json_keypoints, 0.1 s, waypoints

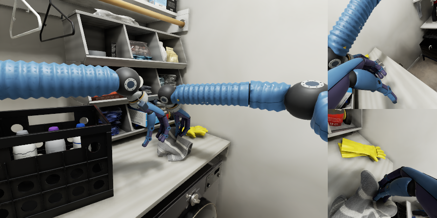R 824 100 102, -2 3 -100, 57 -82 -3, 3, tips 14 29 145, 23 47 143, 6 47 143, -10 37 135. L 581 211 173, 0 0 -100, -64 77 0, 58, tips 15 -5 144, 23 -78 142, 6 -78 142, -10 -79 138. Camera 26 175 432, 97 1 -24, 2 -100 5
{"right": {"points": [825.6, 96.8, 221.6, 817.0, 109.6, 102.0, 830.2, 90.5, 101.3], "thumb": [13.6, 28.7, 144.9], "index": [23.3, 47.1, 143.0], "middle": [6.1, 46.6, 142.5], "ring": [-10.3, 37.1, 135.0]}, "left": {"points": [581.1, 211.0, 292.5, 556.2, 241.2, 172.5, 606.3, 181.0, 172.5], "thumb": [15.0, -4.5, 143.6], "index": [22.9, -77.8, 142.5], "middle": [6.0, -77.8, 142.0], "ring": [-10.5, -78.6, 137.6]}}

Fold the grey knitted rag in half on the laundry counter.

{"right": {"points": [840.6, 80.3, 194.3, 833.9, 88.8, 74.4, 845.3, 72.4, 74.3], "thumb": [18.0, 69.7, 137.3], "index": [17.5, 25.3, 130.9], "middle": [5.3, 34.3, 135.8], "ring": [-10.2, 37.1, 134.4]}, "left": {"points": [581.3, 210.9, 292.3, 556.6, 240.8, 172.3, 606.2, 181.4, 172.2], "thumb": [15.1, -5.0, 143.4], "index": [22.9, -77.5, 142.6], "middle": [6.0, -77.9, 142.0], "ring": [-10.4, -79.0, 137.9]}}
